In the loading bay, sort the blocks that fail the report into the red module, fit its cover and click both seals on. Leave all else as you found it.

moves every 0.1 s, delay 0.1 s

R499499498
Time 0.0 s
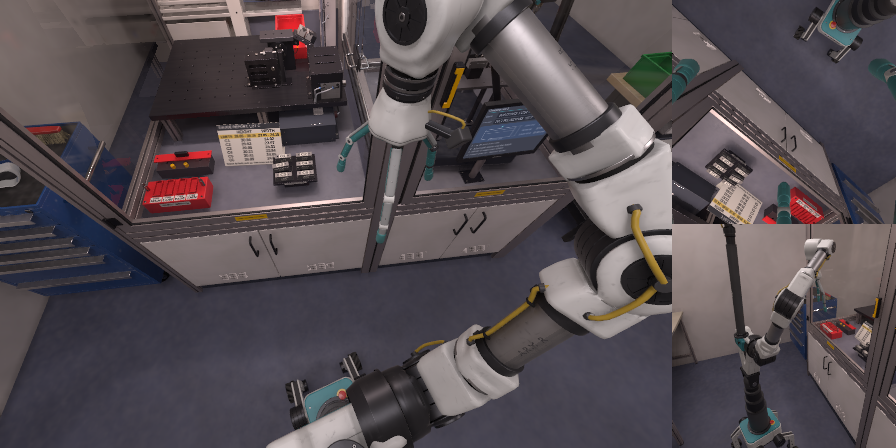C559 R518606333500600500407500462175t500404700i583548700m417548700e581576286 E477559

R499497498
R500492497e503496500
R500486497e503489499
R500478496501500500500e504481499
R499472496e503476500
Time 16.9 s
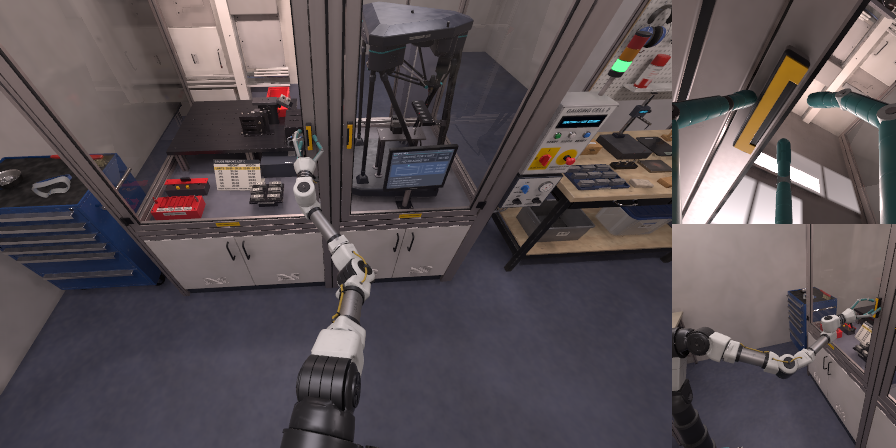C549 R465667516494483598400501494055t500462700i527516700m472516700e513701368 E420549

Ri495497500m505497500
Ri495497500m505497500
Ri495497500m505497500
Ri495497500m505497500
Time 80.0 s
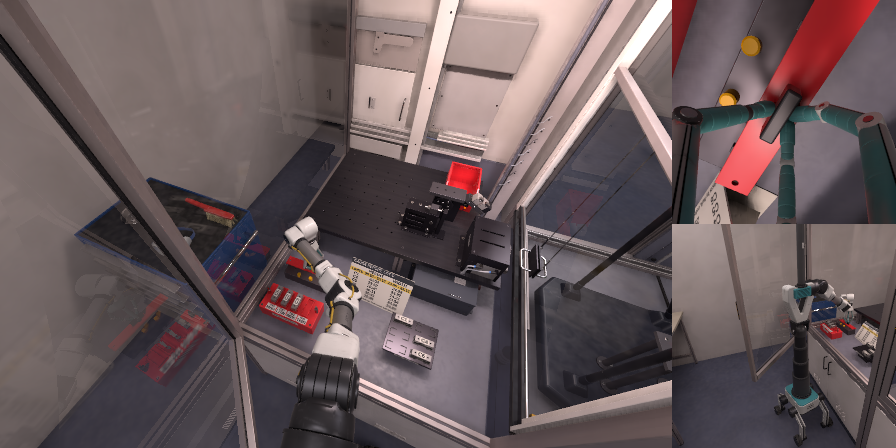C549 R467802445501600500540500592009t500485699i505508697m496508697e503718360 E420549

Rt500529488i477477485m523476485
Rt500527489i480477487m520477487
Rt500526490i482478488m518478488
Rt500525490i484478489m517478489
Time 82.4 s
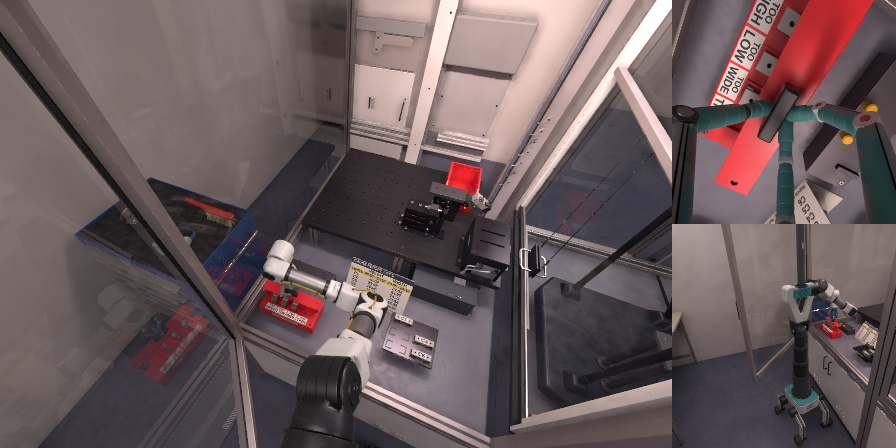C549 R448785401501600500540499592008t500482699i505504697m496504696e525722350 E420549

hold
hold
Rt500532487i491477491
Rm509476491
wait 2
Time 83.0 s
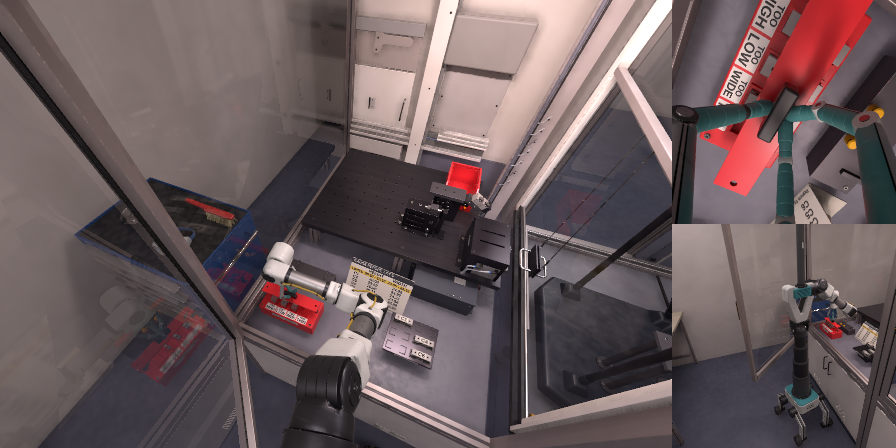C549 R448786400500600500540500592008t500482699i505504697m496504697e525722350 E420549

R500498500
hold
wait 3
R501499500500500501500
R502501500500501501500
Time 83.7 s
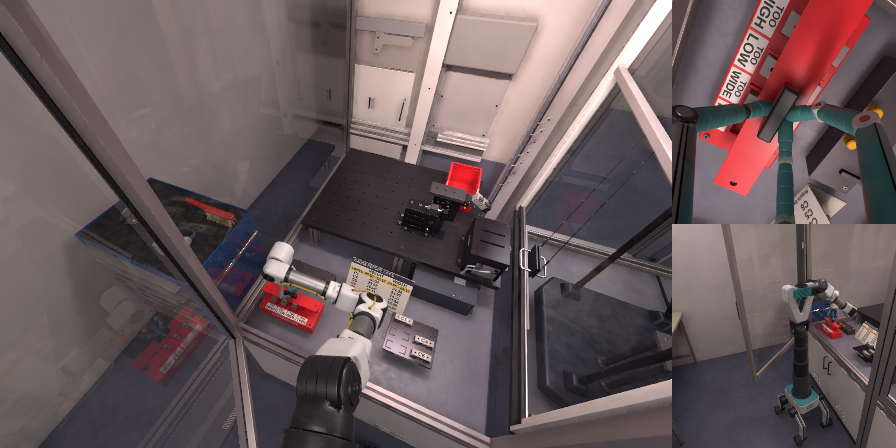C549 R448786401500600500540500592008t500482699i505504697m496504697e524722350 E420549

R502502500
R501502500
R500502499
R500502499
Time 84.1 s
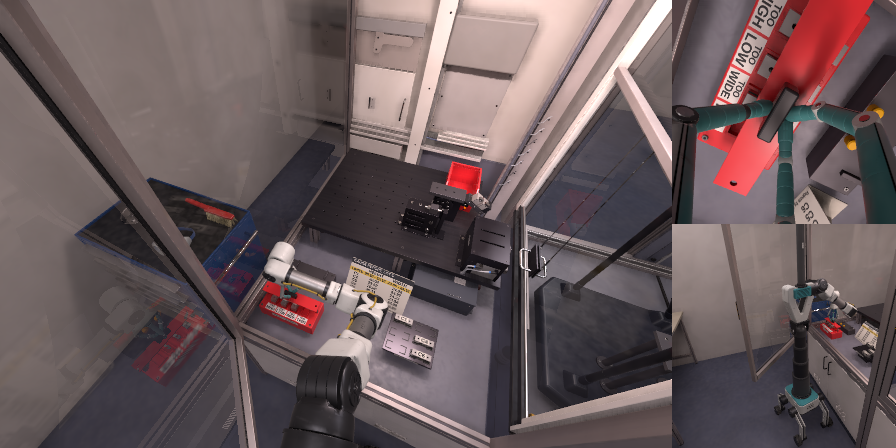C549 R448787401500600500540500591008t500482699i505504697m496504697e525723350 E420549

R501504499
R501505499
R501507499t500533486
R501508499
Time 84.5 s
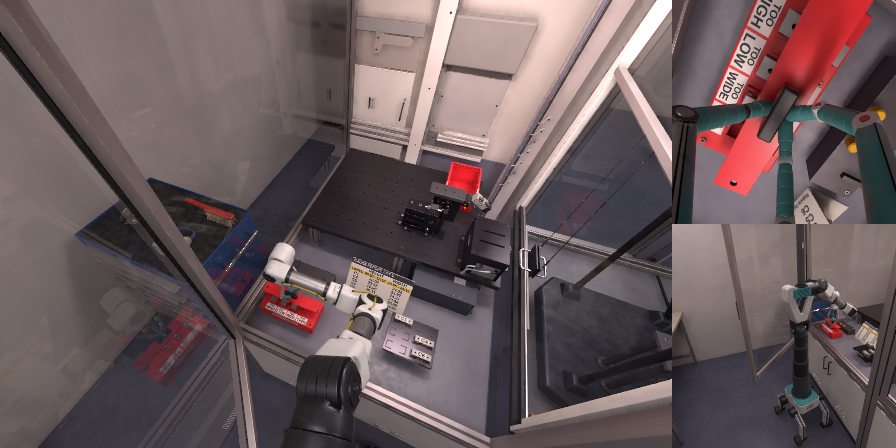C549 R448788401500600500540500591008t500482699i505504697m496504697e525723350 E420549

R501508499501500501500
R500506499
R500503498t500534485i490476490m510475490
R500500498500500500500
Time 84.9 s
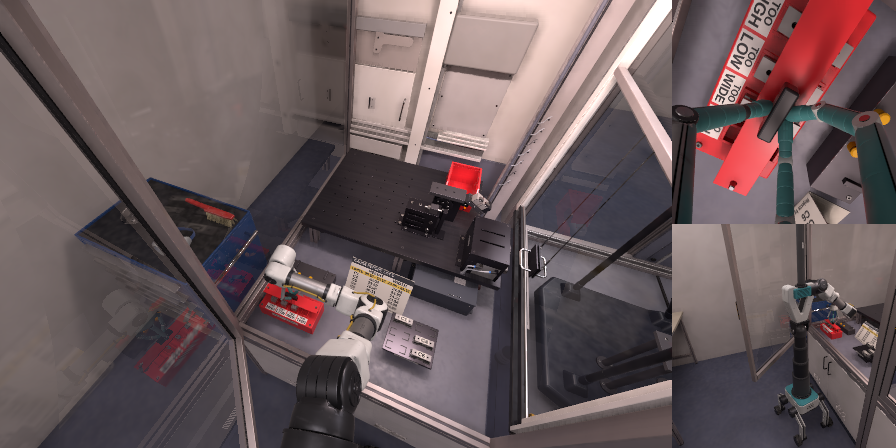C549 R448792401499600500541500591008t500482698i505504697m496504697e525724349 E420549

hold
Rt500537484i487474489m513473488
Rt500539483i486473487m514472487
hold
Rt500520493i491489495m509489495
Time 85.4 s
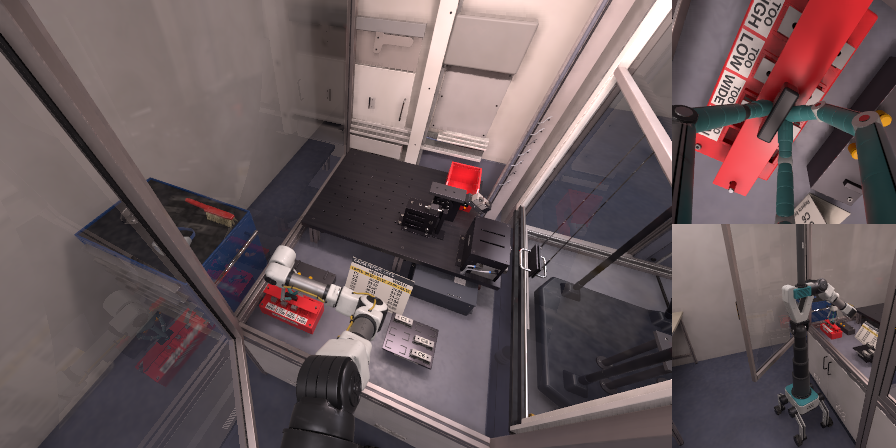C549 R448792401499600500541500591008t500482698i505504697m496504696e525724348 E420549

Rt500499500i500500501m500500501
R501497499i501500500m499500500
R501497499t500498500i502500500m498500500
R501493499i502500499m498500499
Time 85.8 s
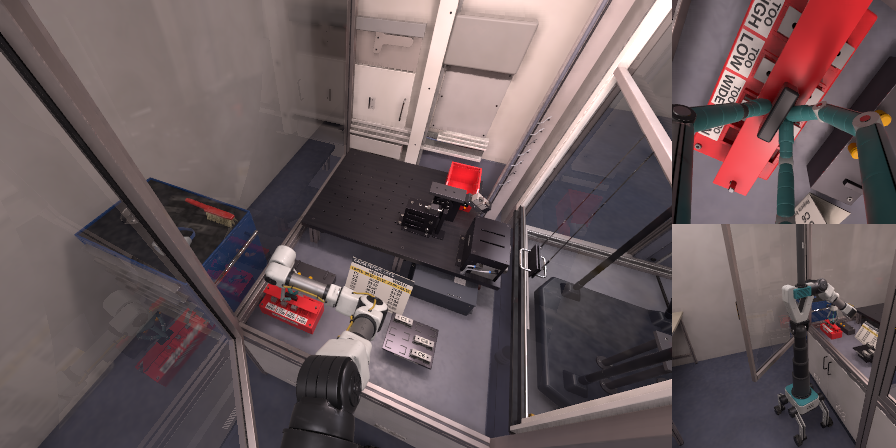C549 R448792401499600500541500591012t500479699i506506697m495506697e525724349 E420549

R501485500500499500500t500499500
R501476506500494500500i501500500m499500500
R502470518500485500500m499500500
R503472529500476500500
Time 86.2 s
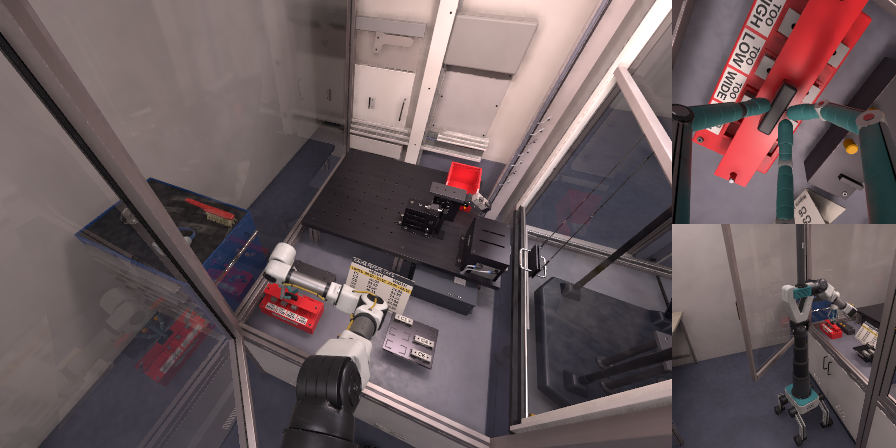C549 R448786403499600500535500594015t500478699i508506697m493506697e525722351 E420549

R504481537500470499500i506503501m493503501
R504490541500467500500i508504502m492504502
R504497542500466500500t500501501i508503502m492503502
R504500542500466500500t500502501i505502501
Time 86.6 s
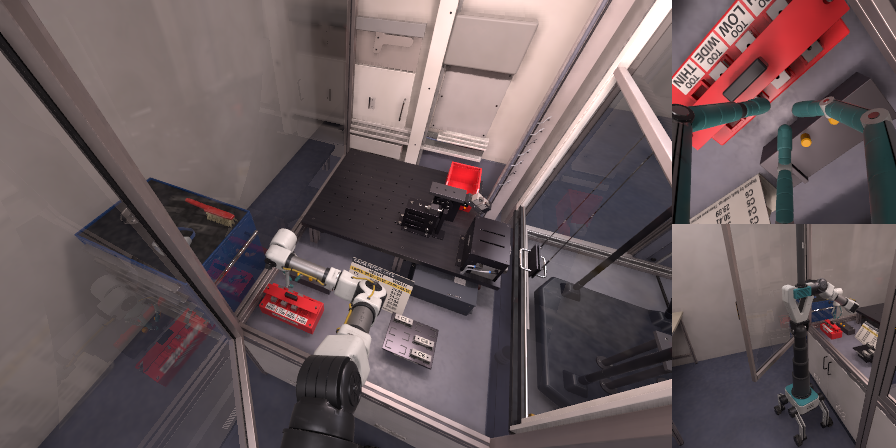C549 R449782414500600500505500600025t500478699i514509699m486509698e523715357 E420549

R504501542501466500500e484469525
R504504542501466500500
R504509541501466500500m499501501
R504518534501472500500
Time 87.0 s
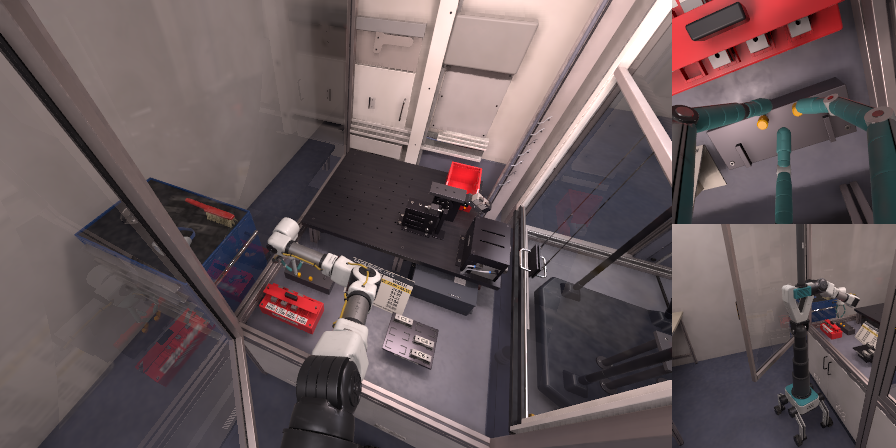C549 R450783428500600499467501595028t500480700i518510699m483510699e519705365 E420549

R503527523501481500500
R502532511501490500500
R502531503
R501523500
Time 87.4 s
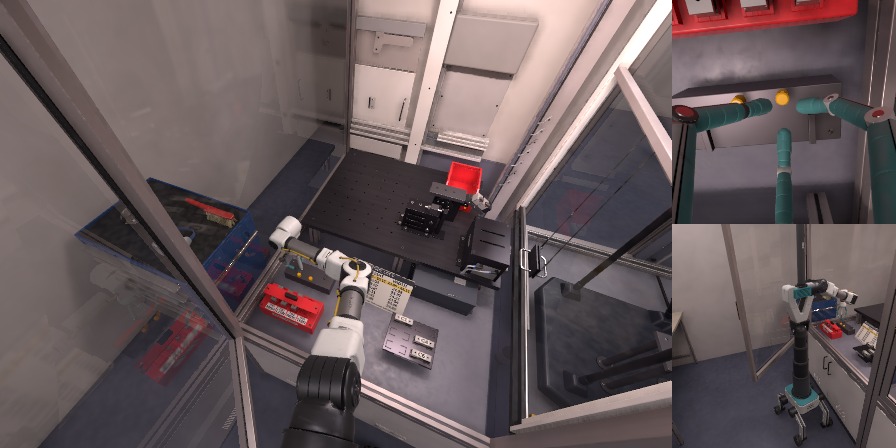C549 R451792436501600499448501585028t500480700i518510699m482511700e512702368 E420549

hold
R501504498
hold
hold
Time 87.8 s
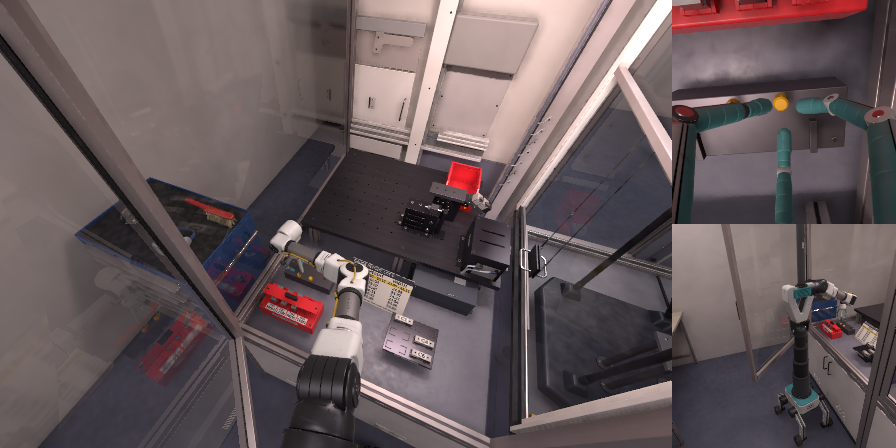C549 R451797436501600500447500585028t500480700i518510699m482511700e510704367 E420549

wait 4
R502497497
hold
hold
hold
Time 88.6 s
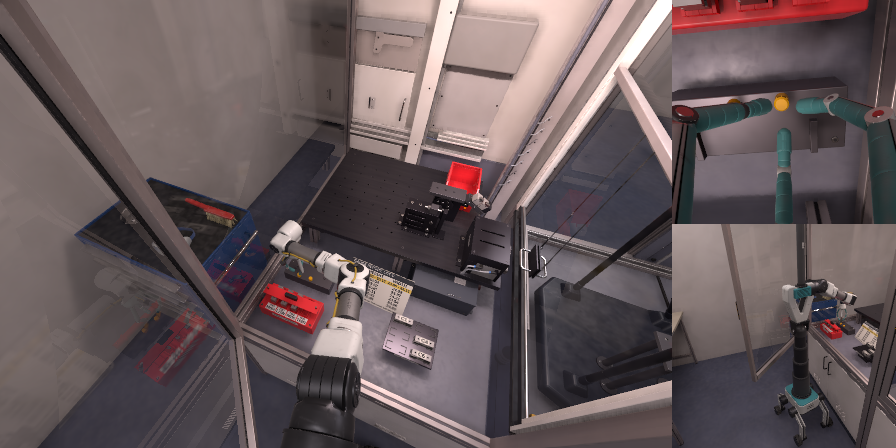C549 R451797436500600500448500585028t500480700i518510699m482511700e511704367 E420549

hold
R501504498
R501509497
R501516497
R501518497
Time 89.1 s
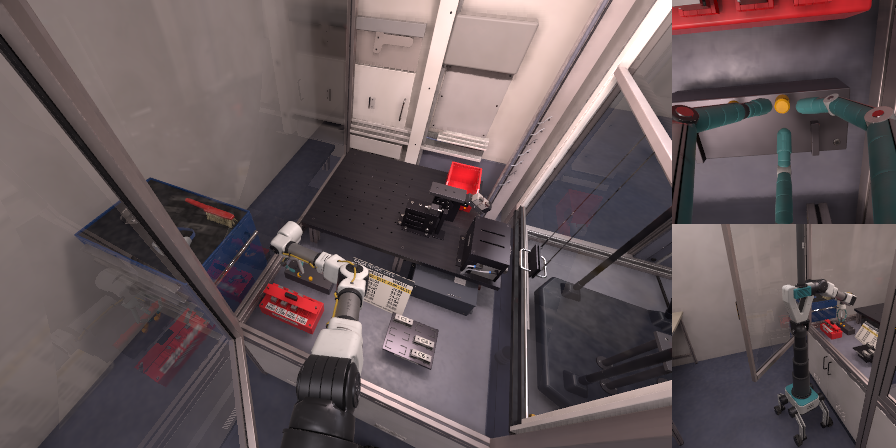C549 R451799436500600500448500585028t500480700i518510699m482511700e510705367 E420549

R502519496
R502516496
R502510497
hold
